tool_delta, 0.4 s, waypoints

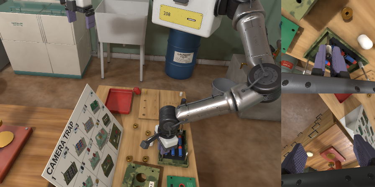R -233 331 872, 0 100 0, 84 0 -55, 94. L 124 712 530, 0 100 0, -39 0 92, 13. Base. Camera 803, 3 63 78, 100 -4 0

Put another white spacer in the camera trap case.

R500500500 L500502546500500500494 B500500500
